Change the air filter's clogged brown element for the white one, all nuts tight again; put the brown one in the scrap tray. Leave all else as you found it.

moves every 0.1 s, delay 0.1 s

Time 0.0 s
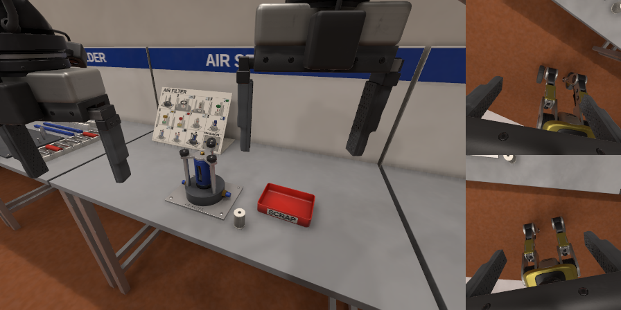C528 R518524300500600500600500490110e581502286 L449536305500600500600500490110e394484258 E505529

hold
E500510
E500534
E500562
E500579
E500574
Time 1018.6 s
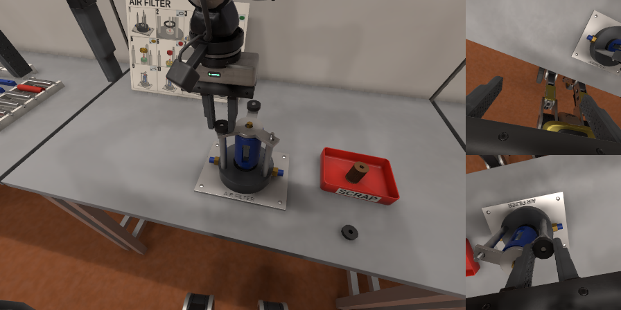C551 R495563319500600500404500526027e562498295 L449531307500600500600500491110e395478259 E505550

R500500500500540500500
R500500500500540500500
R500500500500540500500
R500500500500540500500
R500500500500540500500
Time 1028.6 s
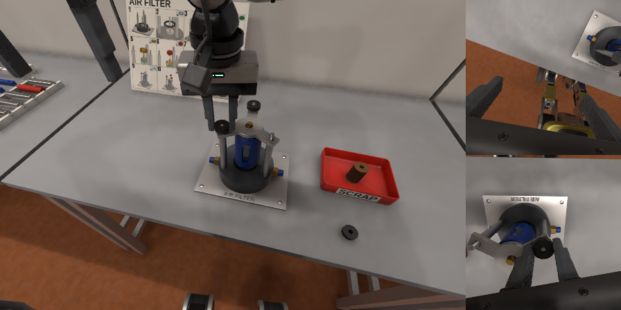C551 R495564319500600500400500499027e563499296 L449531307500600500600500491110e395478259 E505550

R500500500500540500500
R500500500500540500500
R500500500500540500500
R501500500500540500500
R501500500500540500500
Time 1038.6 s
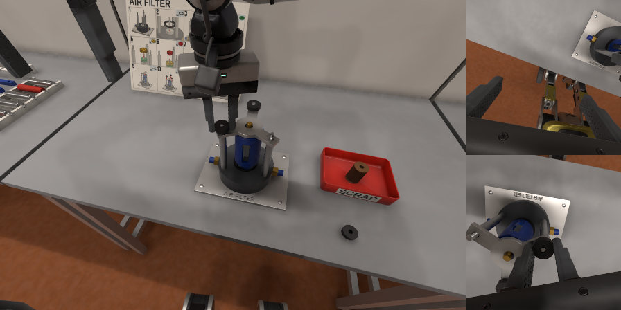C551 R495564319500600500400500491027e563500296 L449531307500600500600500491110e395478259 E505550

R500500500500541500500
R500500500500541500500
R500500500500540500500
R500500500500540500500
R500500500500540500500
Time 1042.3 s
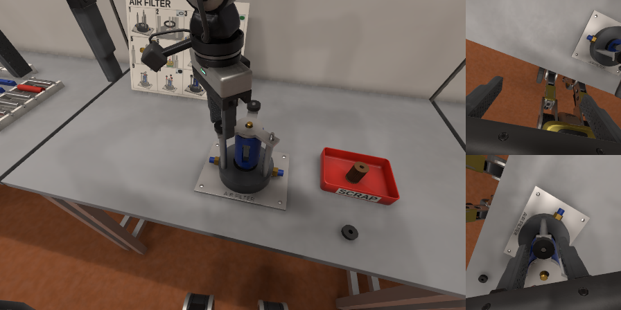C551 R495564319500600500447500585042e559490291 L449531307500600500600500491110e395478259 E505550

R500500500500469500500
R500500500500469500500
R500501500500469500500
R500500500500469500500
R500500501500469500500
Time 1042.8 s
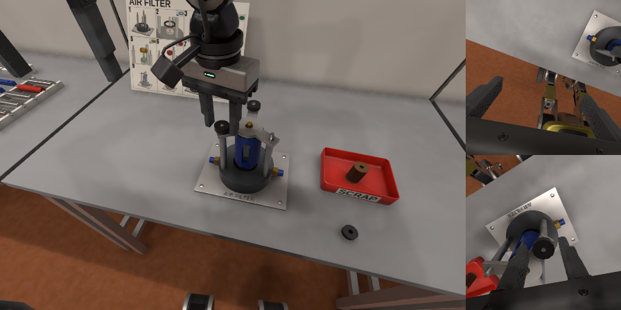C551 R495564319500600500409500541042e561495294 L449531307500600500600500491110e395478259 E505550

R500500500500469500500
R500501500500469500500
R500500500500469500500
R500500500500469500500
R500500500500469500500
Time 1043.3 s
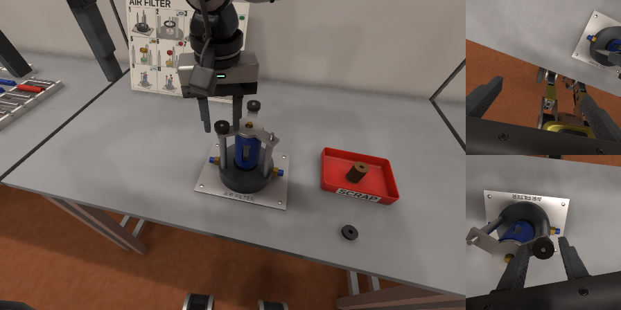C551 R495564319500600500401500484042e562499295 L449531307500600500600500491110e395478259 E505550

R500500500500469500500
R500500500500469500500
R500500500500469500500
R500500500500469500500
R500500500500469500500
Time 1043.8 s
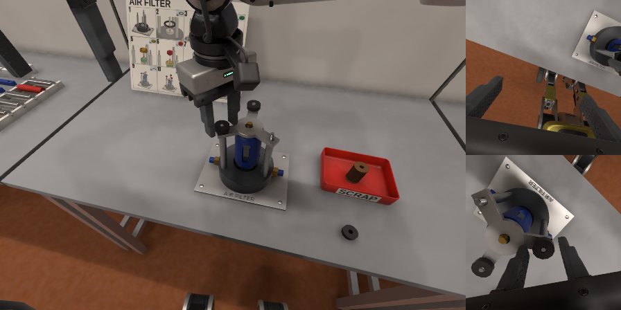C551 R495564319500600500426500433042e563502297 L449531307500600500600500491110e395478259 E505550

R500500500500469500500
R500500500500472500500
R500500500500484500500
R500500500500495500500
hold
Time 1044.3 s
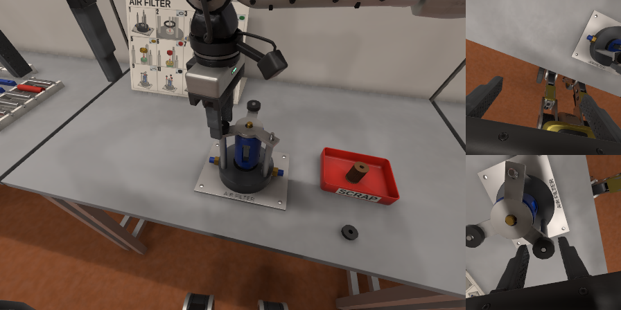C551 R495564319500600500466500406042e564505298 L449531307500600500600500491110e395478259 E505550

hold
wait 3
R500500500500500500496
hold
R500500500500500500496
hold
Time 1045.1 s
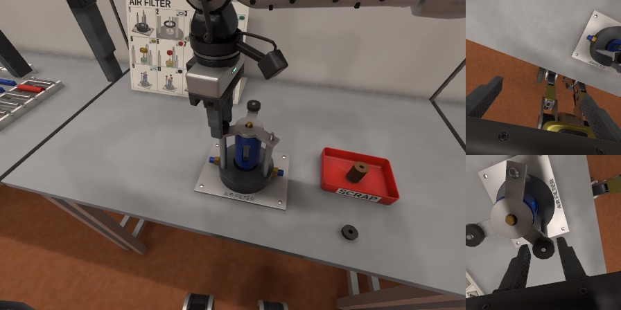C551 R495564319500600500467500406038e564505298 L449531307500600500600500491110e395478259 E505550

R500500500500500500496
hold
R500500500500500500496
hold
R501500500500500500496
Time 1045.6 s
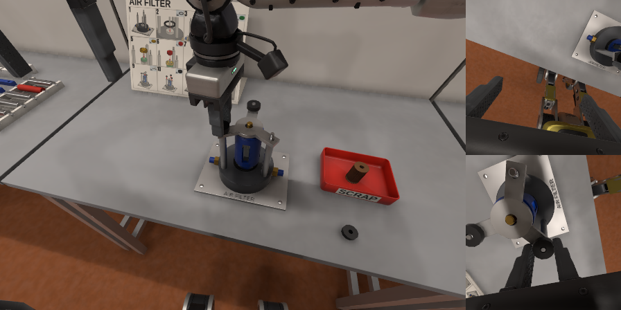C551 R495564319500600500467500406028e564505298 L449531307500600500600500491110e395478259 E505550

hold
hold
hold
R500500500
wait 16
R500500500500504500500
R500500500500518500500
R500500500500532500500
R500500500500539500500
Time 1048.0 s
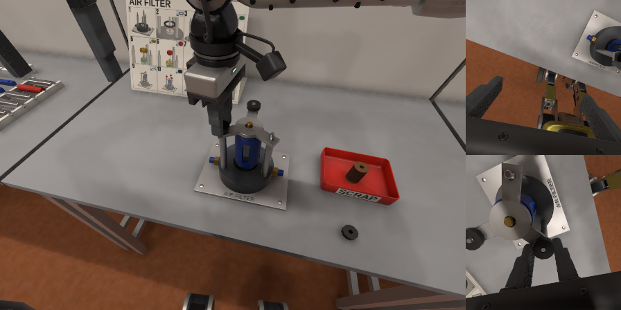C551 R495564319500600500457500410027e564505298 L449531307500600500600500491110e395478259 E505550

R500500500500540500500
R500500500500540500500
R500500500500540500500
R500500500500540500500
R500500500500540500500
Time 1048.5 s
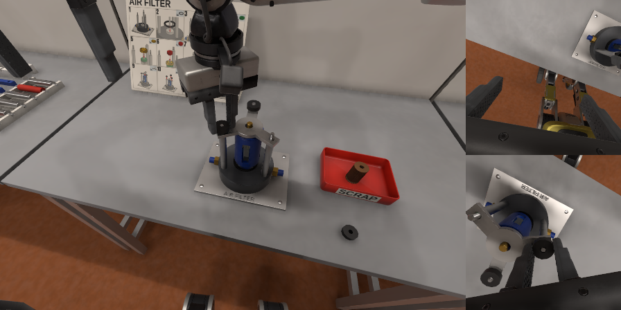C551 R495564319500600500407500462027e563501296 L449531307500600500600500491110e395478259 E505550

R500500500500541500500
R500500500500541500500
R500500500500540500500
R500500500500540500500
R500500500500540500500
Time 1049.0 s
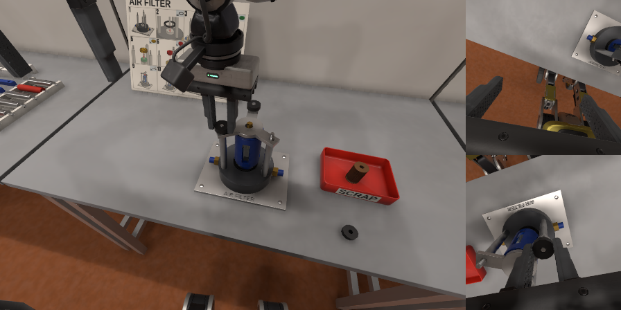C551 R495564319500600500407500536027e562497295 L449531307500600500600500491110e395478259 E505550

R500500500500540500500
R500500500500540500500
R500500500500540500500
R500500500500540500500
R500500500500540500500
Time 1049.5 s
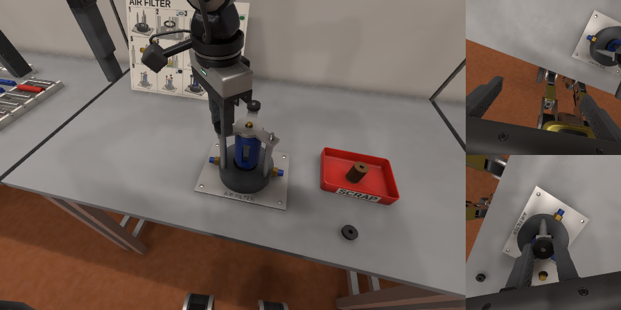C551 R495564319500600500456500590027e560493293 L449531307500600500600500491110e395478259 E505550

R500500500500538500500
R500500500500535500500
R500501499499533500500
R500500499500525500500
R500500500500512500500
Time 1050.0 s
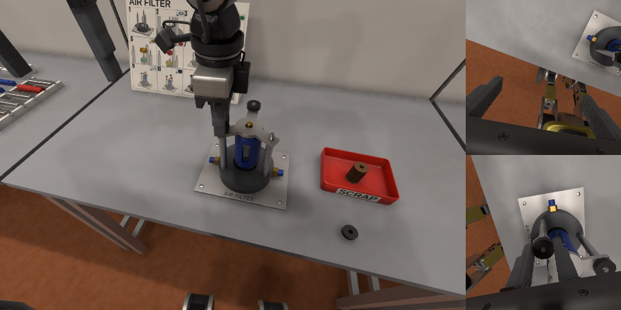C551 R495564319500600500522500597027e558488290 L449531307500600500600500491110e395478259 E505550

hold
hold
R500500500500500500515
hold
hold
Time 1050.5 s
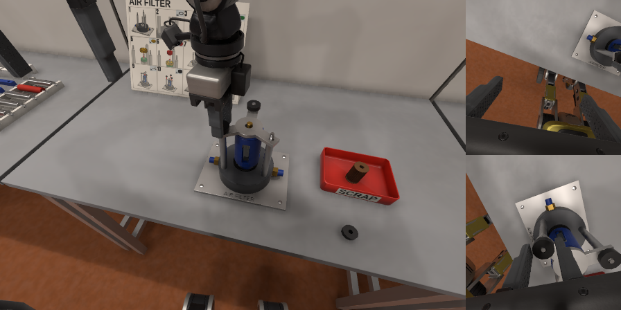C551 R495564319499600500533500594042e555484287 L449531307500600500600500491110e395478259 E505550

hold
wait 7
R500500500500497500500
R500500500500486500500
R500500500500475500500
R500500500500470500500
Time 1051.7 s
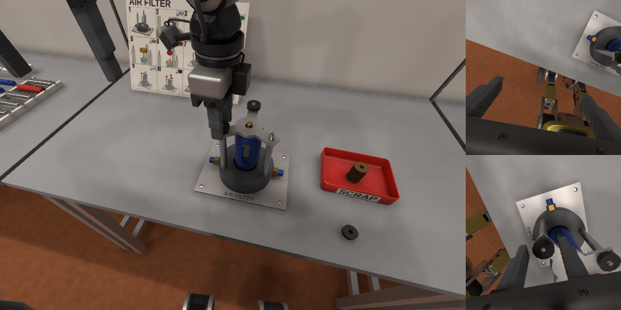C551 R495564319500600500525500597042e555484287 L449531307500600500600500491110e395478259 E505550

R500500500500469500500
R500500500500469500500
R500500500500469500500
R500500500500469500500
R499500500500469500500
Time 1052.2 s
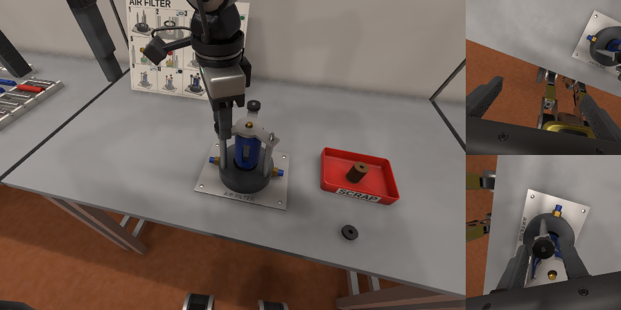C551 R495564319500600500468500595042e558489290 L449531307500600500600500491110e395478259 E505550

R500500500500469500500
R500500500500469500500
R500500500500469500500
R500500500500469500500
R500501500500469500500
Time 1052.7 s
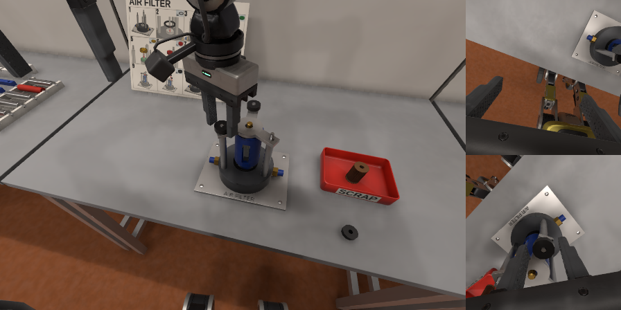C551 R495564319500600500425500566042e560493293 L449531307500600500600500491110e395478259 E505550

R500500500500469500500
R500500500500469500500
R500500500500469500500
R500501500500469500500
R500500500500469500500
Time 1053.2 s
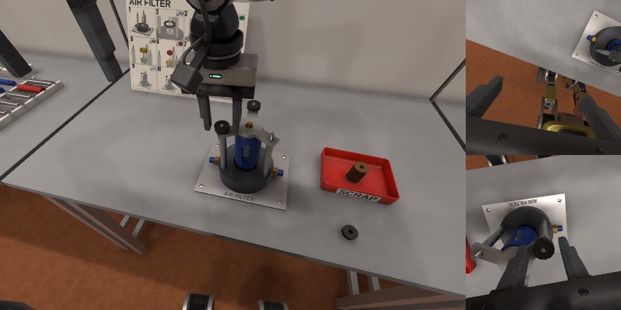C551 R495564319500600499400500508042e562497295 L449531307500600500600500491110e395478259 E505550

R500500500500469500500
R500500500500469500500
R500500500500469500500
R500500500500469500500
R500500500500469500500
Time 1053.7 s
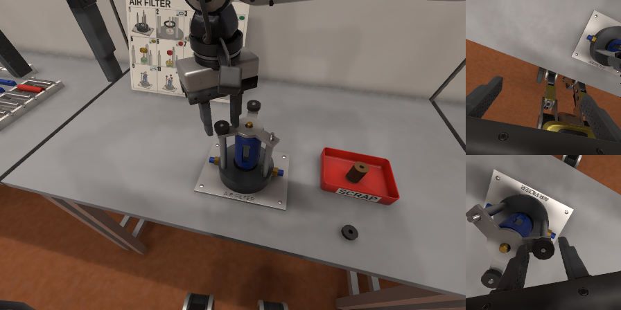C551 R495564319500600500412500452042e563501296 L449531307500600500600500491110e395478259 E505550

R500500500500469500500
R500500500500469500500
R501500501500469500500
R500500500500472500500
R500500500500483500500
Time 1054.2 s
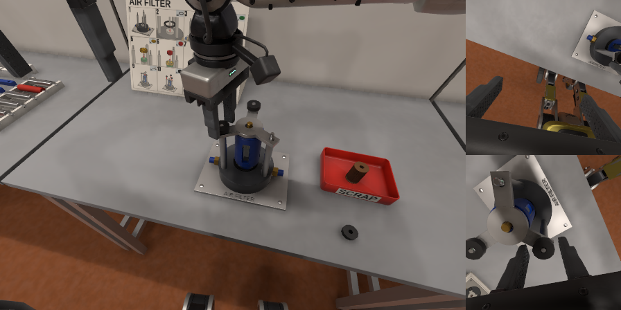C551 R495564319501600500453500412042e563504297 L449531307500600500600500491110e395478259 E505550

hold
R500500500
hold
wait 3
R499500500500500500496
hold
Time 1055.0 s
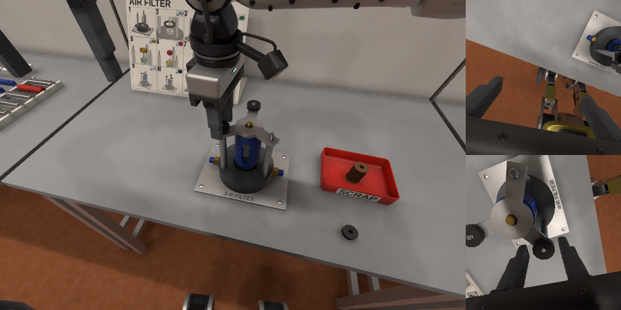C551 R495564319501600500467500406042e564505298 L449531307500600500600500491110e395478259 E505550

R500500500500500500496
R500500500500500500496
R500500500500500500496
R500500500500500500496
R500500500500500500496
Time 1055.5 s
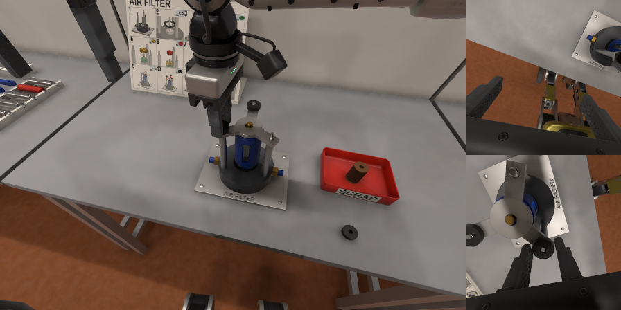C551 R495564319501600500467500406032e563505298 L449531307500600500600500491110e395478259 E505550

R500500500500500500496
R500500500500500500496
hold
R500500500500500500496
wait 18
R500500500500504500500
R500500500500518500500
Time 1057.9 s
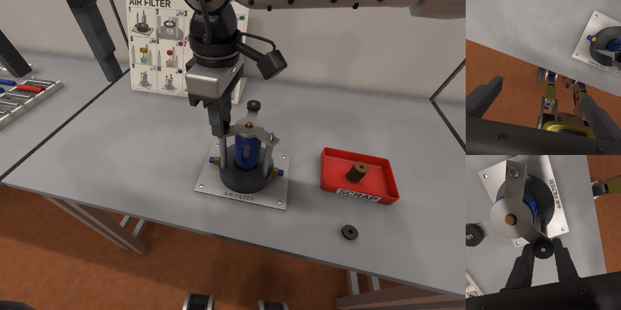C551 R495564319501600500467500406027e563505298 L449531307500600500600500491110e395478259 E505550

R500500500500533500500
R500500500500539500500
R500500500500540500500
R501500500500540500500
R501500500500540500500
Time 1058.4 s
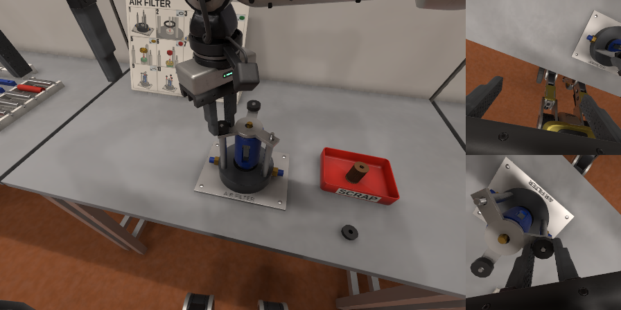C551 R495564319501600500422500437027e563503297 L449531307500600500600500491110e395478259 E505550

R501500500500540500500
R500500500500540500500
R500500500500540500500
R500500500500540500500
R500500500500541500500
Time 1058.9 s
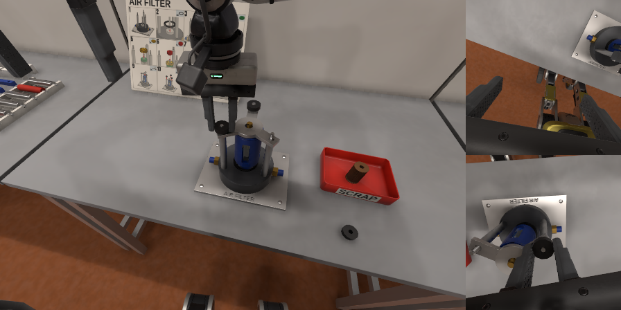C551 R495564319500600499401500514027e562499296 L449531307500600500600500491110e395478259 E505550

R500500500500540500500
R500500500500540500500
R500500500500540500500
R500500500500540500500
R500500500500540500500
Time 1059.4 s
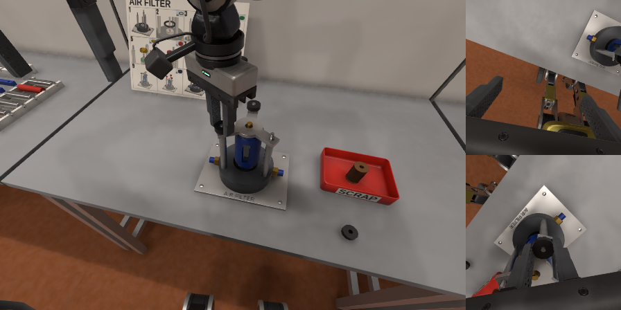C551 R495564319500600499431500573027e561495294 L449531307500600500600500491110e395478259 E505550

R500500499500540500500
R500500499500540500500
R500500499500538500500
R500500500500535500500
R499501499500534499500
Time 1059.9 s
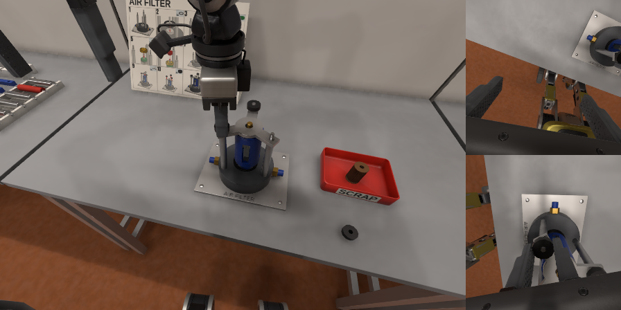C551 R495564319499600500504500600027e559490291 L449531307500600500600500491110e395478259 E505550

R500500499500525500500
R500500500500512500500
hold
hold
R500500500500500500515e496496497
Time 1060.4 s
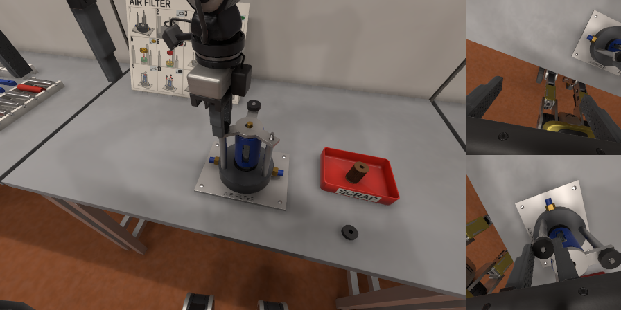C551 R495564319499600500533500594027e555484287 L449531307500600500600500491110e395478259 E505550

hold
hold
hold
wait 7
R500500500500479500496
R500500500500458500500
